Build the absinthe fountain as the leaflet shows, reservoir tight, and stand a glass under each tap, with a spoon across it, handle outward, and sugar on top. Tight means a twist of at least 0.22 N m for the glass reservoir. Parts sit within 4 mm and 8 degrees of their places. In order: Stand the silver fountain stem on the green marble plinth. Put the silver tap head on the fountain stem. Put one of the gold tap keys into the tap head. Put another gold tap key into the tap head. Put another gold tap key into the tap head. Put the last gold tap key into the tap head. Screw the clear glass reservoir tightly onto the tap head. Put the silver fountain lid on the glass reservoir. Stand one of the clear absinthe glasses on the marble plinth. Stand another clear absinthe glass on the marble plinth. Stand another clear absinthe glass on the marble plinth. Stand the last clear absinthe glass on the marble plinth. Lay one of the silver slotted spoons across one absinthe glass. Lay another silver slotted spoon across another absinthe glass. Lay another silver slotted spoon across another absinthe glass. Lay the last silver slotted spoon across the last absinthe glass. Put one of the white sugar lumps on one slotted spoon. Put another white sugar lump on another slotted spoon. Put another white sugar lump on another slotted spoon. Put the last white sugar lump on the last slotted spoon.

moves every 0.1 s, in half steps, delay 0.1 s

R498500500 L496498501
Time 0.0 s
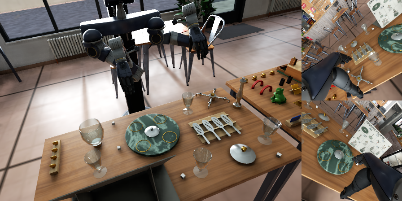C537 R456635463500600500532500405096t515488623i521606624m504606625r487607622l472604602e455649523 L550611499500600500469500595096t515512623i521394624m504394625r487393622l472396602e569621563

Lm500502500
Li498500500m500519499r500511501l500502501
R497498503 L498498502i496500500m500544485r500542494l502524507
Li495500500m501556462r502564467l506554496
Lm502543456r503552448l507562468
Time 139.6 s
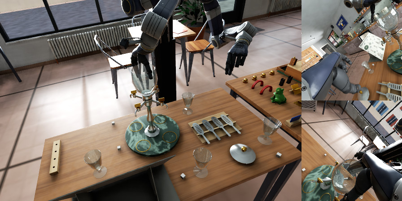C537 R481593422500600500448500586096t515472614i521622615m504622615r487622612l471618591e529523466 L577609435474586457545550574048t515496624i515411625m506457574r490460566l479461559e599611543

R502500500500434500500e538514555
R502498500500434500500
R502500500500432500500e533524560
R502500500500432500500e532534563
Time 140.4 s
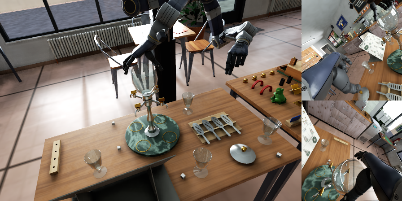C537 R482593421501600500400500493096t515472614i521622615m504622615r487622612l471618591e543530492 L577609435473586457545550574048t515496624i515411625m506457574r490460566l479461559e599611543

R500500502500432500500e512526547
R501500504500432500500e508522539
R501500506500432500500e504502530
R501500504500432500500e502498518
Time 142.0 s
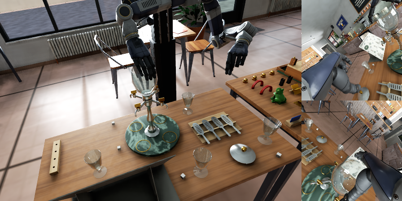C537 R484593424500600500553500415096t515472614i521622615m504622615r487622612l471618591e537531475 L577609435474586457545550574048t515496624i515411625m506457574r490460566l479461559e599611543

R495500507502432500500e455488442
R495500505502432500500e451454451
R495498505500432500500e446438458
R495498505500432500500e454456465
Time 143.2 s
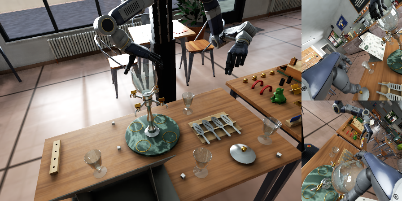C537 R482592425500600501597500525096t515472614i521622615m504622615r487622612l471618591e514517454 L577609435474586457545550574048t515496624i515411625m506457574r490460566l479461559e598611543

hold
Rt500504502i500494504m500496503r500496503l501496503
Rt500505503i500493505m500495504r500495504l501496504
Ri500493505m500495504r500495504l500496504
Ri500493504m500495504r500494504l500497503
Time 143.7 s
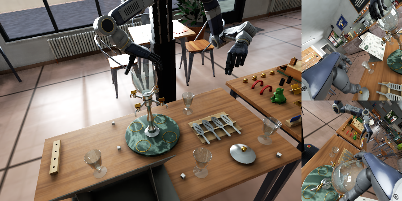C537 R482593425500600501597500525096t515475616i521616618m504618618r487618615l472615594e514517454 L577609435474586457545550574048t515496624i515411625m506457574r490460566l479461559e598611543

Ri500492504m500494503r500494504l500495504
Rt500502501i500492504m500494503r500494503l500495504
Rt500503502i500494503m500494503r500494503
Rt500504503m500495503r500494503l500494504
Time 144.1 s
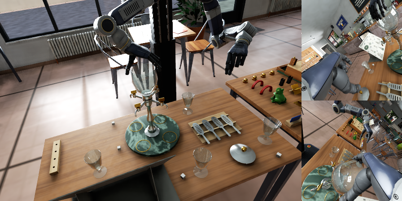C537 R482593425500600501597500525096t515478618i521608623m504612622r487611619l472609599e514517454 L577609435474586457545550574048t515496624i515411625m506457574r490460566l479461559e598611543

Rt500504503i501500500m500496503r500495502l500493505
Rt500507504i500501500m500495502r500495501
Rt500508503m500495500r500495500
Rt500508503m500494500r500495500l501496502
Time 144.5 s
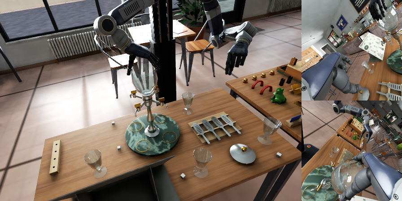C537 R482592425500600501597500525096t515484621i521610623m504606625r488605622l472601604e514517454 L577609435474586457545550574048t515496624i515411625m506457574r490460566l479461559e598611543

Rt500506502m500495500r500495500l500495502
Rt501500500i500498501m500499500l500498501
Rt500506502i500493503m500498501r500499500l500502499
Rt500512503i500491503m500497500r500499500
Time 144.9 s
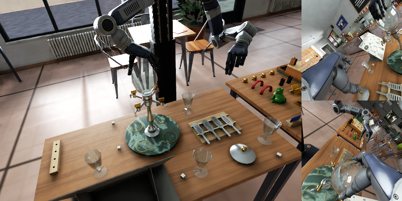C537 R482592425500600501597500525096t515486622i521609623m504603625r488600621l473595607e514517454 L577609435474586457545550574048t515496624i515411625m506457574r490460566l479461559e598611543

Rt500517504i500490504m500495501r500498500
Ri499492502
Rt500514503r500497501
Ri499490503r500497501
Ri499491503
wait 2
R498502500498508500500
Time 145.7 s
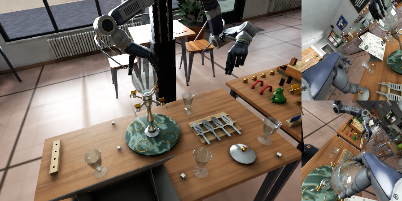C537 R482592425500600501597499525096t515488623i522607624m504602626r487600622l473598606e514517454 L577609435474586457545550574048t515496624i515411625m506457574r490460566l479461559e598611543

R498502502498518502500
R498502502500528502500
R500504500500534502500
R500504500500538502500
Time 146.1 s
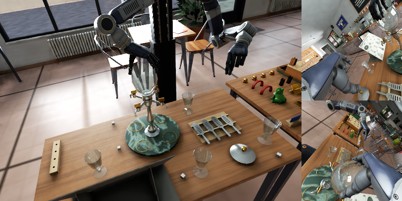C537 R482592425500600500599500517096t515488623i522607624m504602626r487600622l473598606e515516455 L577609435474586457545550574048t515496624i515411625m506457574r490460566l479461559e598611543

R498504500498540502500
R498504500498540500500e507488515
R500504500500540500500
R500504500500540502500
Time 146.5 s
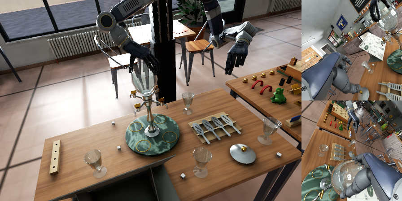C537 R483592424501600500599499485096t515488623i522607624m504602626r487600622l473598606e516514457 L577609435474586457545550574048t515496624i515411625m506457574r490460566l479461559e599611543

R500504502500540502500e524506515
R500504502500540502500e530520516
R498504500500538502500
R498504500500538502500e525514521
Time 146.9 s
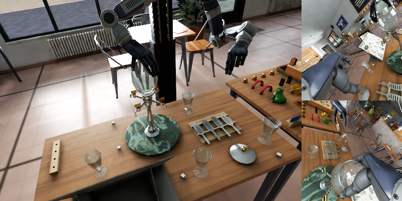C537 R483592424500600500590500457096t515488623i522607624m504602626r487600622l473598606e521515460 L577609435474586457546550574048t515496624i515411625m506457574r490460566l479461559e599611543

R500504500502540500500e532526524
R500504500502540500500
R498504500500540502500t499515503i498493502m501496500r501498500
R498504500500540502500e535526531
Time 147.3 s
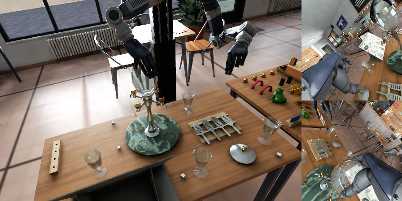C537 R484592424501600500577500436096t515488623i522607624m504602626r487600622l473598606e526518465 L577609435473586457545550574048t515496624i515411625m506457574r490460566l479461559e599611543

R498504500500540500500e536534533
R498504500500540500500
R498504500502538502500
R498504500502538502500e532530542
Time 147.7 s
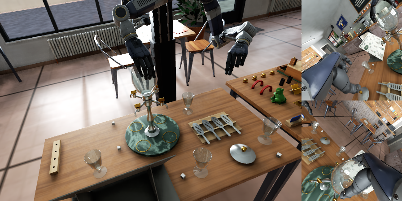C537 R484592423501600499552499414096t515488623i521607624m504601625r488599622l473598606e533522473 L577609435473586457545550574048t515496624i515411625m506457574r490460566l479461559e599611543

R498504500502540500500e534540546
R498504502502540500500
R498504502502540502500
R498504500500540502500
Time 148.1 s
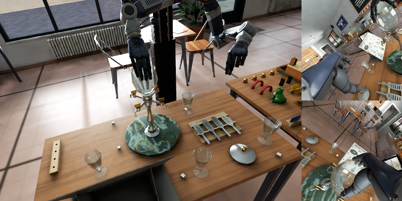C537 R484593423501600500529499404096t515488623i521607624m504601625r488599622l473598606e539527482 L577609435473586457545550574048t515496624i515411625m506457574r490460566l479461559e599612543

R498504500502538500500e520520545
R496502501502538500500e517532541
R496502501502540500500 Le498496498
R498504500502540500500t501515504
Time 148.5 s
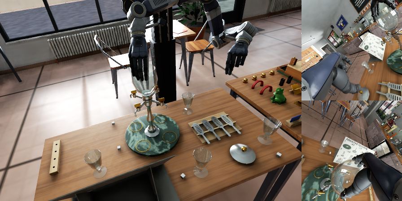C537 R484593422501600500500500400096t514488623i521607624m504601625r488599622l473598606e543532492 L577609435473586457545550574048t515496624i515411625m506457574r490460566l479461559e599612543

R498504500502538500500
R497504503502538500500
R498504500502540500500
R498504498502540500500
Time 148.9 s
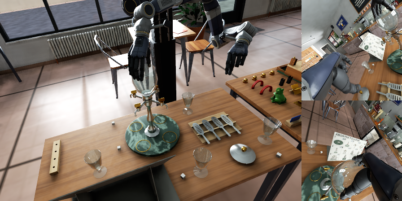C537 R484592422501600499468500405096t515486622i521607624m504601625r488599622l473598606e545533500 L577609435473586457545550574048t515496624i515411625m506457574r490460566l479461559e599611543

R498504500500538500500t502517504i498494502m500497500
R498504500500538500500
R496504501502538500500
R498504500502532500500
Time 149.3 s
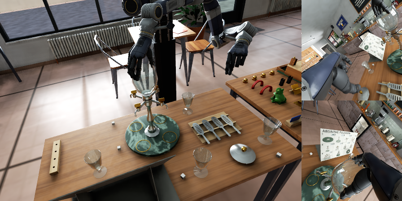C537 R484592422500600499445499416096t515487623i521607624m504602625r488600622l473598606e546537504 L577609435473586457545550574048t515496624i515411625m506457574r490460566l479461559e599611543

R498504498500522500500e500514500
R498504500500512500500 Le502498500
Rt499515503i500494502r500497501
hold
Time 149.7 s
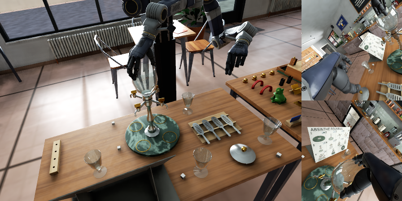C537 R483593421500600499429500429096t516488623i520607624m503602625r488600622l473598606e546540504 L577609435473586457545550574048t515496624i515411625m506457574r490460566l479461559e599612543

hold
hold
R498502500502508500500
R498502500502516500500
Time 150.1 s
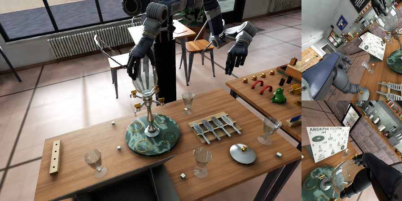C537 R483593421500600499428499430096t515489623i521608623m503602625r487600622l473598606e546540504 L577609435473586457545550574048t515496624i515411625m506457574r490460566l479461559e599611543

R498504500500526498500
R498504500500534498500
R496504501502538498500
R496504501502540500500
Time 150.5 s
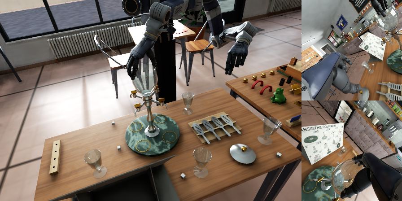C537 R483593421500600499417499444096t514489623i521608624m504602625r487600622l473598606e546544503 L577609435474586457545550574048t515496624i515411625m506457574r490460566l479461559e599611543

R496504501502540500500
R496504501500540498500e495508475
R496504501500540498500 Le502500498
R497504503502540498500
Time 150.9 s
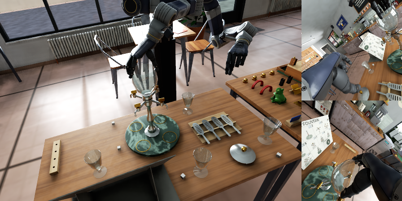C537 R483593421499600499404499471096t514489623i521608624m504602625r487600622l473598606e545548499 L577609435473586457545550574048t515496624i515411625m506457574r490460566l479461559e598611543

R497502503502540498500
R496504501502538498500e493498467
R497504503500538498500t502514503m501495500r500498500
R497504503500540498500
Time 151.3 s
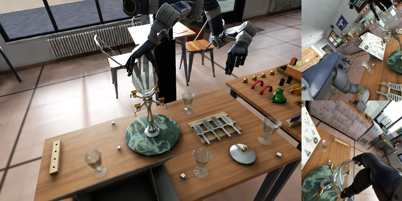C537 R482593421499600500400499499096t514489623i521608624m504602625r487600622l473598606e544549492 L577609435474586457545550574048t515496624i515411625m506457574r490460566l479461559e599611543

R497504503502540498500
R497504503502540498500e488492462
R497504503500540498500i499494502m501495501r500497501
R497504503500540498500
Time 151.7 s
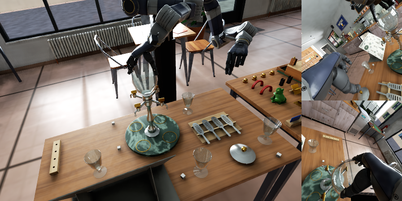C537 R481593421499600500404499528096t515489623i521608623m504602625r487600622l473598606e541549485 L577609435474586457545550574048t515496624i515411625m506457574r490460566l479461559e599611543

R497504503500538498500
R498504502500538498500e484490463
R497504503500540498500
R497504503499540496500e482476463
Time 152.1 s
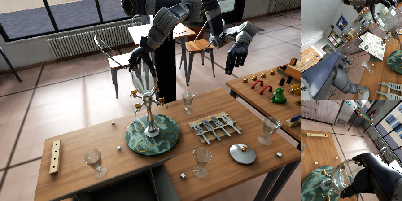C537 R481593421499600500416499554096t515489623i521608623m504602625r487600622l473598606e539548478 L577609435473586457545550574048t515496624i515411625m506457574r490460566l479461559e599611543

R497502503499540496500e482458465
R497504503500540498500e480450465 Le503502497
R498504502500538498500e478458466
R498504502500538498500e474458467
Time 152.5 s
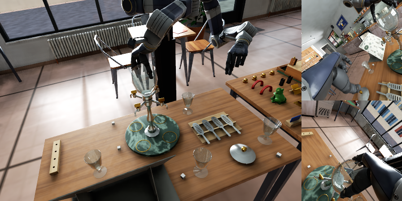C537 R480593422499600500436499577096t515489623i521608623m504602625r487600622l473598606e535540471 L577609435473586457545550574048t515496624i515411625m506457574r490460566l479461559e598611543

R496504501500540498500e473452467 Le503498497
R498502502500540498500e473460469
R498504502498540498500t499514503r501498500e471464471 Le500496500
R497504503498540498500e472472475
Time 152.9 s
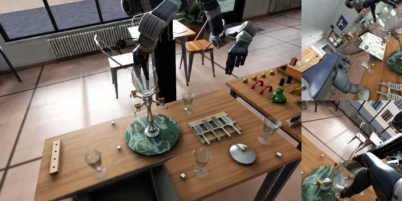C537 R480593422499600501460499592096t515489623i521608623m504602625r487600622l473598606e530531464 L577609435474586457545550573048t515496624i515411625m506457574r490460566l479461559e598611543

R498504502498538498500
R498504502498538498500e477492478
R498504502500540498500e473478477
R498502502500538498500e473474479
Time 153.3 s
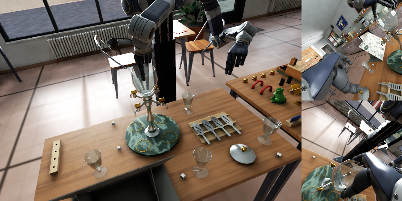C537 R480593423499600500488500599096t514489623i521608623m504602625r488600622l473598606e524527459 L577609435474586457545550574048t515496624i515411625m506457574r490460566l479461559e599611543

R498504500498530498500t501514503i498494502r500496501
R498504502498522498500
R498502502498514500500
hold
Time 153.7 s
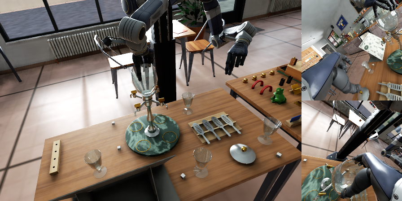C537 R480593423500600501511499599096t514489623i521607624m504602625r487600622l473598606e520524456 L577609435473586457545550574048t515496624i515411625m506457574r490460566l479461559e598611543

hold
hold
Rt501510503i499496502m500496501r500498500
Rt500503501i500499500m500499500r500499500l500501500
Rt500499500i500501500m500501500r500501500
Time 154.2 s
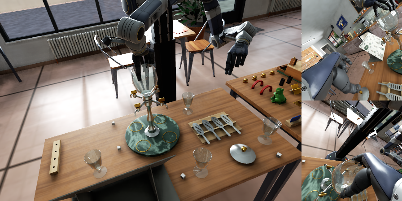C537 R480593423499600501513500599096t515489623i521607624m504603625r487600622l473598606e520524456 L577609435474586457545550574048t515496624i515411625m506457574r490460566l479461559e598611543

R498504500t500499500i500503499m500502500r500502500l500502499
Rt500498499i500504498m500503500r500502500l500503499
Rt500497499i500504497m500504499r500504500l500504498
Rt500489494i500510493m500511495r500513495l500510494
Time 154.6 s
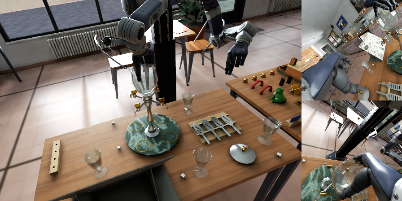C537 R480593423499600500513500599096t515486622i521611622m504606625r487603622l473600605e520524456 L577609435474586457545550574048t515496624i515411625m506457574r490460566l479461559e598611543

Rt503485491i500515488m500512493r500514493l499515490
Rt499492494i500515486r500512493
Ri500505494
Rt497502501i500497502l500503497
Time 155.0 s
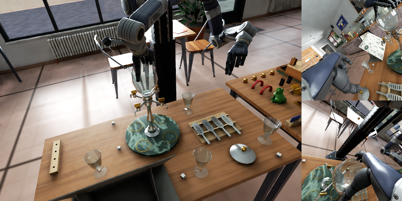C537 R480593423499600500513500599096t516473615i521624611m504618619r487618615l472613596e520524456 L577609435474586457545550574048t515496624i515411625m506457574r490460566l479461559e598611543

Rt498502501i500493507
R498498502t501501500i500494505
hold
hold
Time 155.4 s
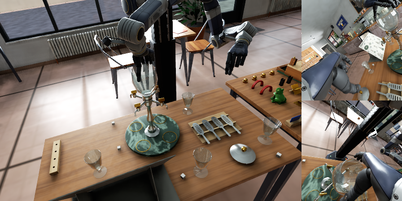C537 R480593423499600500513500599096t514476616i521618617m504618618r487619614l473613596e520524456 L577609435474586457545550574048t515496624i515411625m506457574r490460566l479461559e598611544

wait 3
R498500502500484500500
R498500500500468500500e510500510
R500498498500450500500
R500498498500436500500e529502529
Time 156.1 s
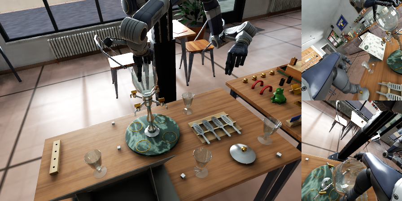C537 R480593423499600500505500600096t515476616i521618617m504618618r487619614l473613596e522524457 L577609435474586457545550574048t515496624i515411625m506457574r490460566l479461559e598611544

R500500498500430500500
R500498498500428500500e535500542
R500498500500428500500
R502498500500430500500e534494552
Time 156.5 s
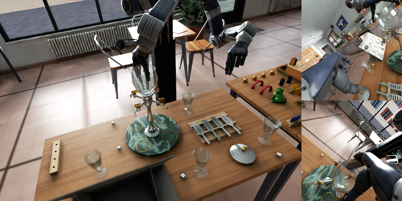C537 R480593422500600500452500588096t515476616i521618617m504618618r487619614l473613596e529524465 L577609435474586457545550574048t515496624i515411625m506457574r490460566l479461559e598611544

R502500498500430500500
R502500498500430500500e535512560
R502498500498430500500
R504498501498428500500e535522566
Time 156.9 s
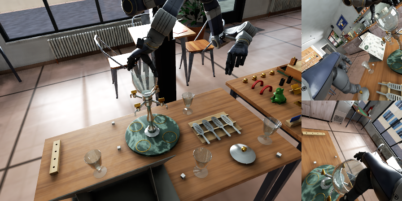C537 R481593421501600500414500551096t515476616i521618617m504618618r487619614l473613596e536524477 L577609435474586457545550574048t515496624i515411625m506457574r490460566l479461559e599611543

R502500502500428500500e533530567
R500500502500430502500e524528562
R502500502500430500500e519526559 Le503502497
R504500501500428500500e516526554
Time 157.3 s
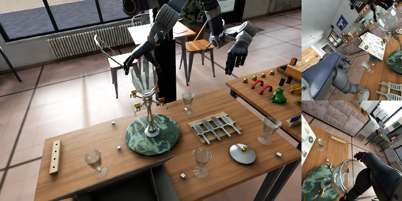C537 R482593421500600500400500499096t515476616i521618617m504618618r487619614l473613596e543529492 L577609435473586457545550574048t515496624i515411625m506457574r490460566l479461559e599611543

R503500503498428500500e510514547
R501500506500430500500e506508538
R501498504500430500500e503506526
R501500504500428500500e503504512
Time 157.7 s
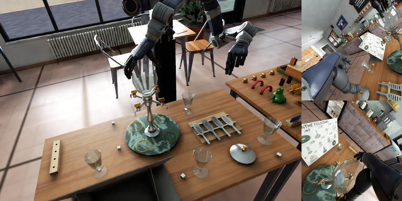C537 R483593421501600500414501448096t515476616i521618617m504618618r487619614l473613596e545532502 L577609435473586457545550574048t515496624i515411625m506457574r490460566l479461559e599611543

R501500504500430500500e502508500
R499500504500432500500e501520485
R499500504500430500500e497512468 Le502500498
R501498504500428500500
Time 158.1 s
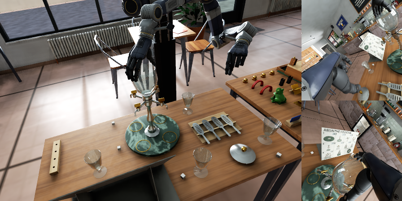C537 R484593422501600501452501412096t515476616i521618617m504618618r487619614l473613596e546534503 L577609435473586457545550574048t515496624i515411625m506457574r490460566l479461559e599612543

R499500504500428500500
R497502505498428498500
R499500506498426498500
R499500506500426500500e467492413
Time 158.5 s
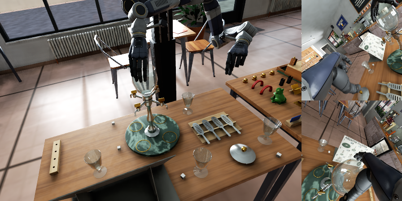C537 R484593423500600501496501400096t515476616i521618617m504618618r487619614l473613596e543534490 L577609435473586457545550574048t515496624i515411625m506457574r490460566l479461559e598611543

R497500507502428500500
R497500507502428498500
R495500507502428498500e453504424
R495500507502428500500e451488435
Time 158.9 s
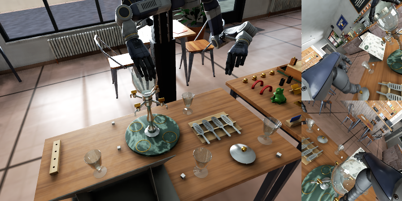C537 R484593424500600500554500416096t515476616i521618617m504618618r487619614l473613596e535534472 L577609435474586457545550574048t515496624i515411625m506457574r490460566l479461559e598611543

R495500505502428500500e449460445
R495498505502428498500e447442454
R495498505500428498500e447440462
R495498505500428500500e455452471
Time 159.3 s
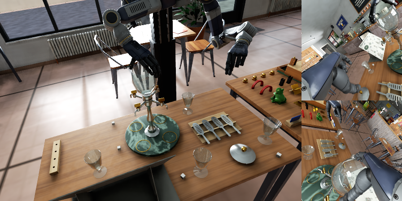C537 R483594424500600501590500456096t515476616i521618617m504618618r487619614l473613596e525527460 L577609435474586457545550574048t515496624i515411625m506457574r490460566l479461559e599612543

R495498503500428500500e460464476
R494500501500432500500e469482480
R494498501500444500500e477490487
R497498503500458500500e482486494
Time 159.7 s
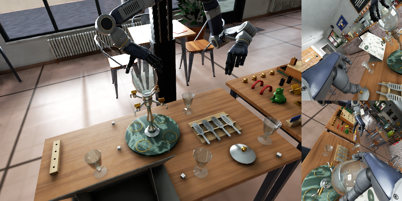C537 R482593425500600500600500509096t515476616i521618617m504618618r487619614l473613596e516518455 L577609435474586457545550574048t515496624i515411625m506457574r490460566l479461559e598611543

R498498502500476500500
hold
hold
hold
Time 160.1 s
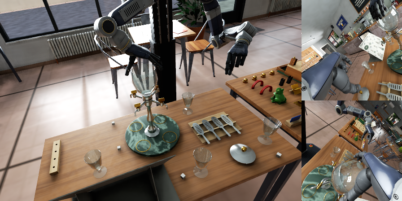C537 R482593425500600500596500529096t515476616i521618617m504618618r487619614l473613596e514517454 L577609435474586457545550574048t515496624i515411625m506457574r490460566l479461559e598611543

Rt500503502i500494504m500495504r500496503l499489508
Rt500504502m500495503
Rt500504502i500494503m500495503r500496503
Rt500504502i500493504m500494503r500495503l500496502
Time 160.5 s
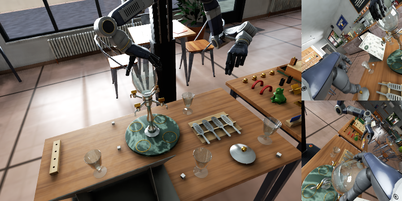C537 R482593425500600500596500529096t515478618i521613620m504614621r487616616l472603603e514517454 L577609435474586457545550574048t515496624i515411625m506457574r490460566l479461559e598611543

Rr500495503l500496502
Rt500502501i500495503m500495503r500495503l500496502
Rt500504502m500495502r500495503l500495502
Rt500504503i500498501m500495502r500495502l500495502
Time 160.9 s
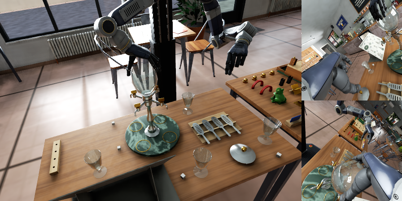C537 R482593425500600500596500529096t515482620i521608623m504608624r487610620l472596606e514517454 L577609435474586457545550574048t515496624i515411625m506457574r490460566l479461559e598611543

Rt500504503m500495501r500495501l500495502
Rt500505502m500495500r500495500l500494501
Rt500502501m500496500r500495500
Rt501506502i500497501m500501500r500496500l499511495
